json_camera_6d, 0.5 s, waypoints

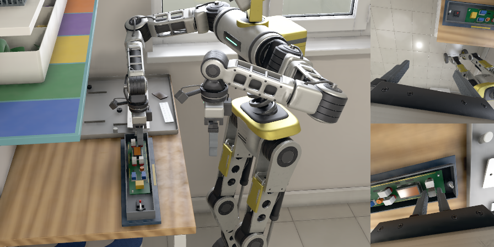R -158 54 1928, 1 86 50, -11 -50 86, 23. L 72 40 1428, 1 86 51, 4 -51 86, 110. Base. Camera 1075, -1 -86 -51
{"right": {"position": [-0.158, 0.054, 1.928], "rotation": [-0.993, 0.064, -0.095, -0.115, -0.500, 0.858], "gripper": 0.023}, "left": {"position": [0.072, 0.040, 1.428], "rotation": [-0.999, -0.012, 0.035, 0.036, -0.507, 0.861], "gripper": 0.110}, "base": [0.000, 0.000, 0.000]}

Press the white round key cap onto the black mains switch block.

{"right": {"position": [-0.163, 0.027, 1.917], "rotation": [-0.992, 0.069, -0.101, -0.122, -0.501, 0.857], "gripper": 0.023}, "left": {"position": [0.072, 0.040, 1.428], "rotation": [-1.000, -0.012, 0.023, 0.026, -0.503, 0.864], "gripper": 0.110}, "base": [0.000, 0.000, 0.000]}
